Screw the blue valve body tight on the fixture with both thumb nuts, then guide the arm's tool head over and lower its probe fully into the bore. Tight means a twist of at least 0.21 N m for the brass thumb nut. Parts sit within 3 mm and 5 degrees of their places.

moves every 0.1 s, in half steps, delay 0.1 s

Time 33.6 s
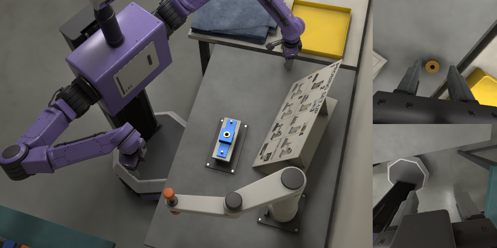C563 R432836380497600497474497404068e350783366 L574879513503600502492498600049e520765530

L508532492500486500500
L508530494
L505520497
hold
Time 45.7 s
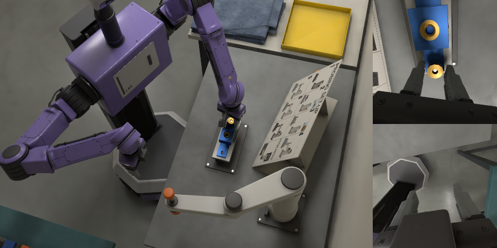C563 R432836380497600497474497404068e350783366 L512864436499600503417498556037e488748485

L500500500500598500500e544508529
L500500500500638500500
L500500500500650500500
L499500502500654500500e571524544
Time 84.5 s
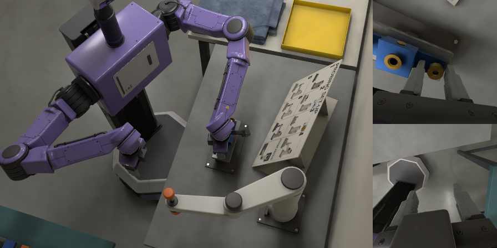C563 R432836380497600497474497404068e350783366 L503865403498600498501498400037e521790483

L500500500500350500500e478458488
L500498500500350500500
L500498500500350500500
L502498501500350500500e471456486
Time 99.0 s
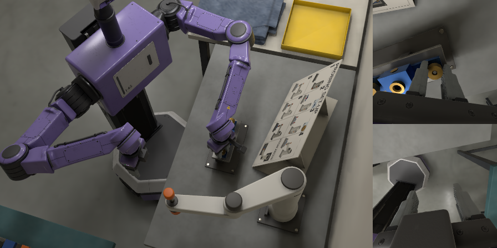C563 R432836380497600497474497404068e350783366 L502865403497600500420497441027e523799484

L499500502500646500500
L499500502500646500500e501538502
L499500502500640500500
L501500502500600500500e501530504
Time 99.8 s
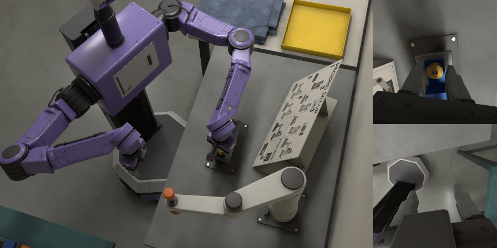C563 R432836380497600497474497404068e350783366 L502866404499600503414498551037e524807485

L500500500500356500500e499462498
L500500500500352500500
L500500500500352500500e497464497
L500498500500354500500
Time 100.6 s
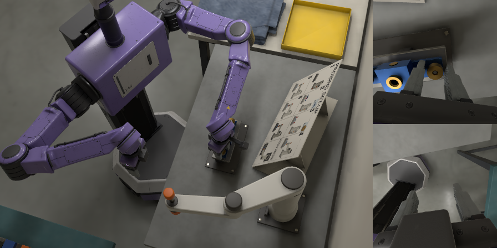C563 R432836380497600497474497404068e350783366 L502866403497600499458498409037e522794484

L499498502500354500500e486458492
L501498502500352500500
L499500502500352500500e482458491
L500500500500352500500
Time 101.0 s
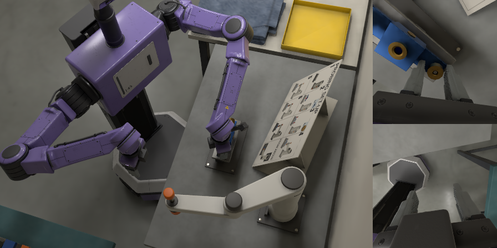C563 R432836380497600497474497404068e350783366 L503866403499600497531497405037e520788483

L500500500500354500500e477460485
L501498498500354500500
L500498500499354502500e473458486
L500498500499352502500
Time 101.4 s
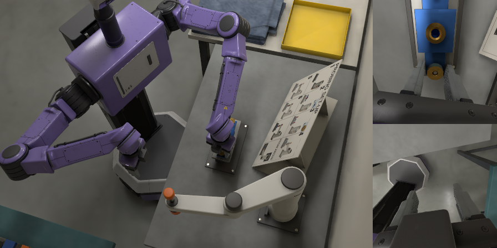C563 R432836380497600497474497404068e350783366 L503866404502600497592497462037e516781481

L500500500500352500500e465458484
L500500500500352500500
L500500500500362500500
L500498500500400500500e474474491
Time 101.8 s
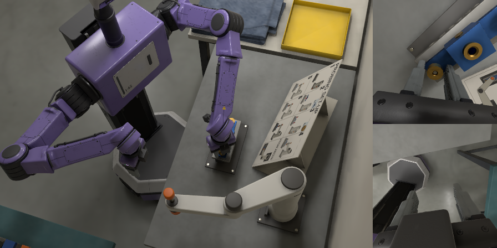C563 R432836380497600497474497404068e350783366 L503866405503600499589498545037e510774478

hold
hold
hold
hold
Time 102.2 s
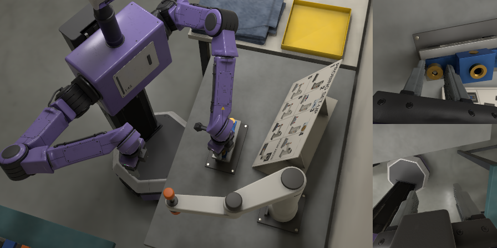C563 R432836380497600497474497404068e350783366 L503865405503600500561498579037e507770477

hold
L499500502500546500463
L499500502500592500500
L499500502500626500500e537536516
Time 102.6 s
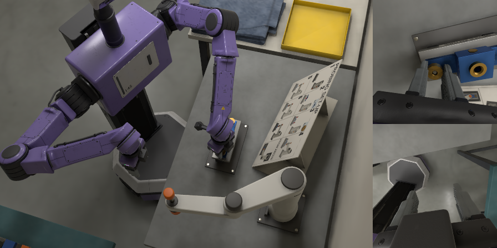C563 R432836380497600497474497404068e350783366 L503865405503600500576497565027e509772477

L499500502500638500500
L500500500500640500500
L500500500500642500500e535546516
L500500500500642500500
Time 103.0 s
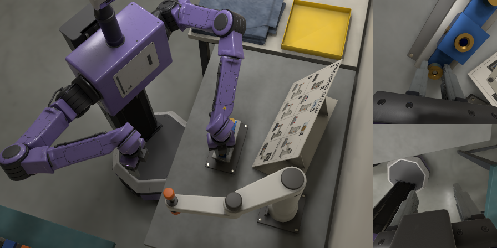C563 R432836380497600497474497404068e350783366 L503866404502600497599497489027e515778480

L500500500500642500500e529546514
L500500500500640500500
L500500500500640500500e524548511
L499500502500640500500
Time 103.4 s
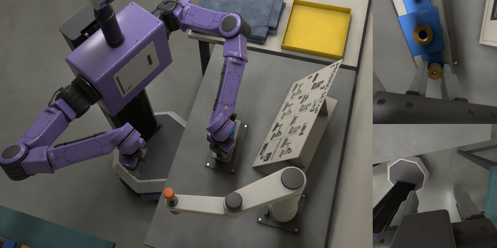C563 R432836380497600497474497404068e350783366 L503866404500600497568497427027e518784482

L499500502500640500500e520546512
L499500502500642500500
L498500501500642500500e513546506
L499500502502642501500
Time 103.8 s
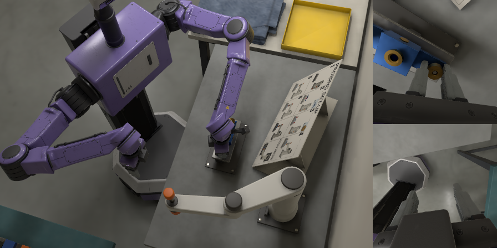C563 R432836380497600497474497404068e350783366 L503866403498600498482497402027e522793484

L499500502502640501500e509544505
L499500502502640501500
L499500502500636500500e508540508
L499500502500610500500
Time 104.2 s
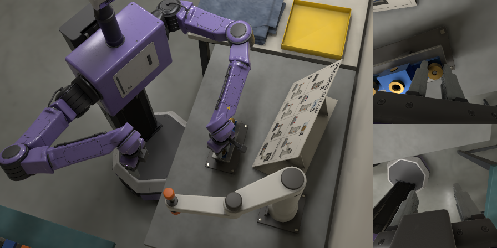C563 R432836380497600497474497404068e350783366 L502866403497600500422498437027e523798484

L499500502500580500500
L499500502500556500500
L499500502500546500500
L501500504500544500500e502518501
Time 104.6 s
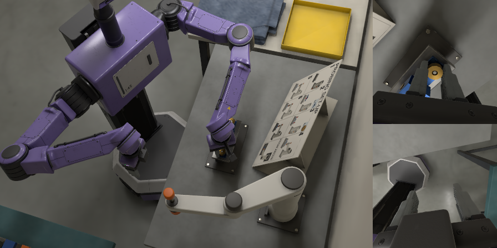C563 R432836380497600497474497404068e350782366 L502866403497600502401498484027e524803485

L501500504500544500500
L501500504500542500500
L501502504500542500500
L501502504500544500500
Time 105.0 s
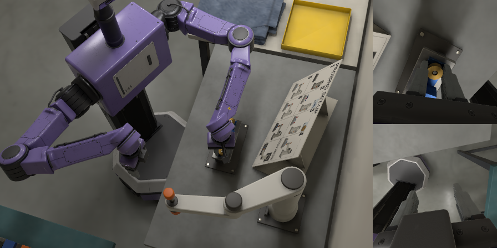C563 R432836379497600498474497404068e350783366 L502866403498600502400498506027e524805485

L501502502500542500500
L501502502502536501500
L501502502502526501500
L501502502500520500500
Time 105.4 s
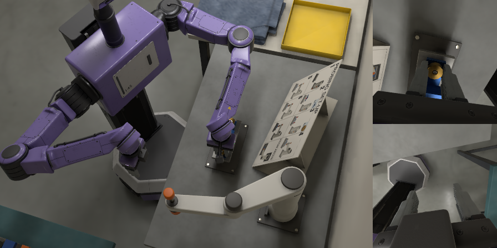C563 R432836380497600497474497404068e350783366 L502866404498600503404498528027e524806485

L500500500500516500500e500508500
L500500500500514500500
L500500500500516500500
L500500500500524500500
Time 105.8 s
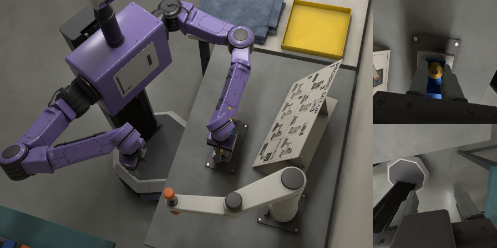C563 R432836380497600497474497404068e350783366 L502866404499600503407498538026e524807485

L500500500500532500500
L500500500500532500500
L500500500500526500500
L500500500500498500500
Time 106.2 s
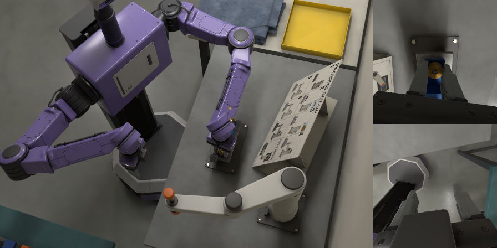C563 R432836380497600497474497404068e350783366 L502866404499600503415498552026e524808485

hold
hold
hold
hold
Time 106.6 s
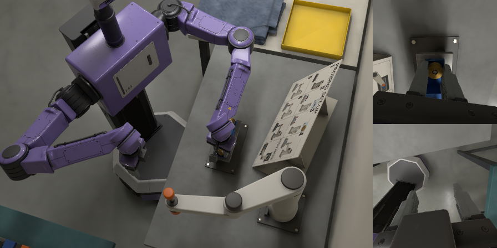C563 R432836380497600497474497404068e350783366 L502866404499600503413498549026e524807485

L500500500500498500515
L500500500500498500514
hold
hold
R500498500 L500498500
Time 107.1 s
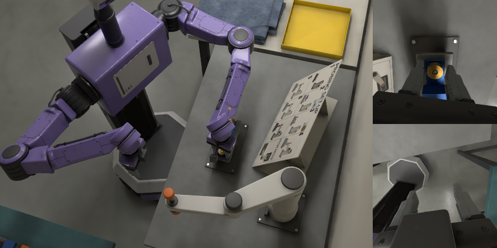C563 R432836380497600497474497404068e350783366 L502866404499600503413498549040e524807485

R506478493 L500480500
R512450485500500500497 L499458502500498500500
R527416468500500500507 L502436517500494500500
R542392453500500500496 L506426539500488500500e517462536
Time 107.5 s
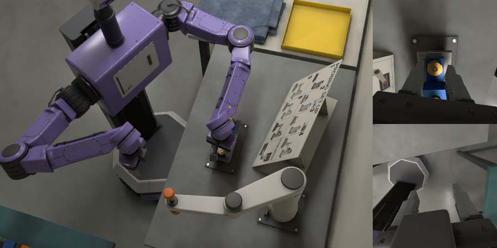C563 R433831378497600497474497404065e350781367 L502862404499600503412498548040e524806485

R556378439 L513422572500478500500
R565372429500500500493e571434513 L522422601500468500500
R571374422e583438517 L526426623502460501500
R573378416e592442519 L525432635502456501500
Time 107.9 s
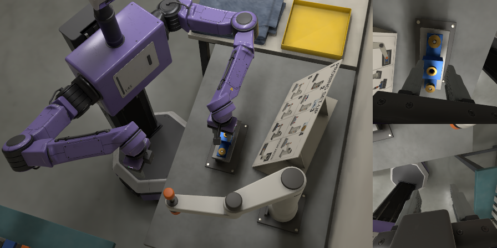C563 R444808366497600498474497404056e362768369 L505847419499600502406498533040e529796500

R576388413e604446522 L524438639502452501500
R579400410e613456525 L523440641502450501500
R578424414e616472524 L525444644502448501500
R570450418e613490521 L525448644503448503500
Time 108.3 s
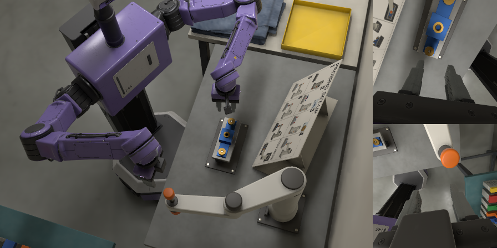C563 R455792353496600499474498404056e375761372 L508838439499600501400499509040e532791517

R555488434 L522452645503450503500
R540520451 L521452643504452501500
R523538471 L518458638502458501500
R509540484 L518466630502464501500
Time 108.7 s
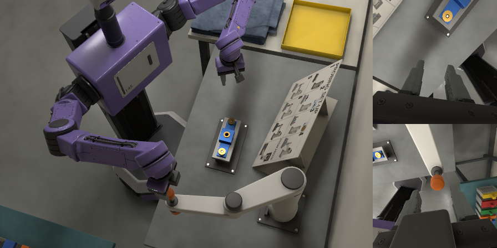C563 R465790343496600498474497403056e392761375 L513830462498600501402498481040e528789542

R502530494 L519476613502472501500
L517484596504480501500
L514494570504488501500
L510502548
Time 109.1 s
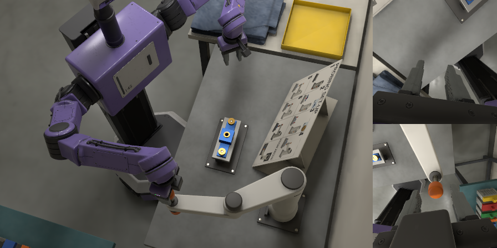C563 R465795342497600498474497404056e392763373 L516826481497600500406498466040e520795561

L505506526
hold
hold
L499500502
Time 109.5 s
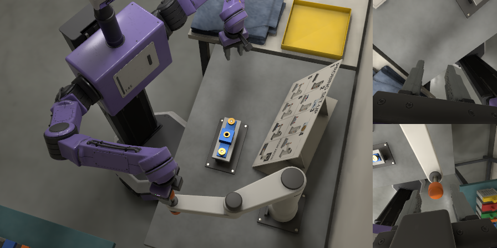C563 R465795341497600498474497404056e392763373 L517826485497600501407498464040e517799566

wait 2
R493518502
R488534505
R486544505
R491538504
